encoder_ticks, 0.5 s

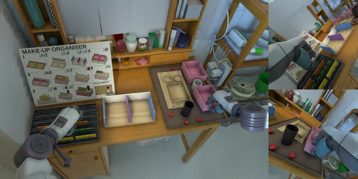R joints 41 47 -75 123 -14 -82 91, 532 -144 809, 28 -5 -96, 94 -20 28, 0, tips 22 46 152, 29 65 154, 5 66 154. L joints 12 57 -5 90 103 -40 -67, 650 503 888, 39 -13 -91, -66 65 -38, 16, tips 21 -40 153, 29 -76 154, 5 -76 154. Torso joints 545. Base. Camera 223 442 1605, 55 -26 -79, -39 -92 4
2517,2585,1198,3446,1888,1115,3082,0,22,46,152,29,65,154,5,66,154,2189,2700,1996,3072,3223,1587,1283,16,21,-40,153,29,-76,154,5,-76,154,545,0,0,2048

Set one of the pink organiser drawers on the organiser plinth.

2582,2497,1219,3495,1948,971,3012,0,23,59,148,29,54,150,6,60,152,2188,2699,1995,3070,3223,1587,1281,17,21,-39,153,29,-76,154,5,-76,154,546,0,0,2048
